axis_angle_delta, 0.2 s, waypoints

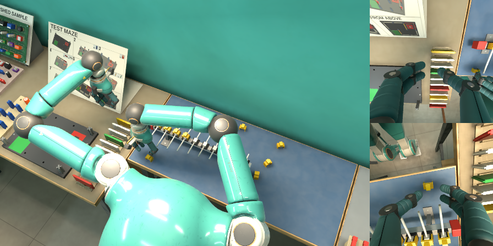R 290 253 72, -1 1 -100, 14 99 1, 34, tips 0 -26 145, 12 25 147, -12 25 147. L 368 457 168, 0 0 -100, -3 -100 0, 24, tips 0 21 146, 12 -20 147, -12 -20 147. Base. Camera -244 -263 1262, 49 30 -82, 45 -89 -5

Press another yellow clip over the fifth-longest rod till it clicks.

right position: 0.0 0.0 0.0; rotation: 0.23 -0.22 0.95 0.2; gripper: 3.4; thumb: 0.0 0.0 0.0; index: 0.0 0.0 0.0
left position: 0.0 0.0 0.0; gripper: 2.4; thumb: 0.0 0.1 0.0; index: 0.0 0.1 0.0; middle: 0.0 0.0 0.0
base: 0.0 0.0 0.0
